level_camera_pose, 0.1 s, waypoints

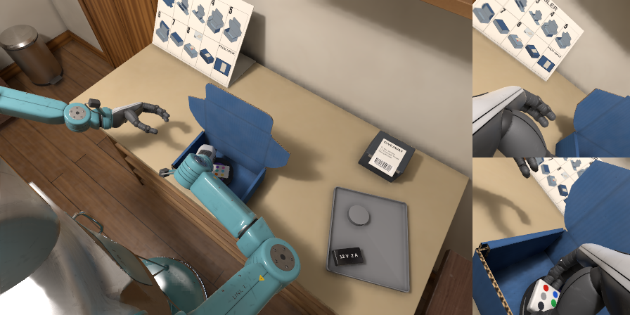R -89 801 409, 0 100 2, 25 -2 97, 40, tips 15 15 124, 21 69 125, 5 72 125. L -231 704 514, 91 25 -35, -27 -30 -92, 62, tips 15 -8 124, 21 -85 125, 4 -85 126. Base. Camera 833, 1 87 49, 100 -1 0
R478700352500600502525498597040t500500500i500500500m500500500 L442676378591525465473470408062t500500500i500500500m500500500 B500500500

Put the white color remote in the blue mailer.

R478700352501600502525498597047t500497500i500503500m500503500 L442676378590525465472470409062
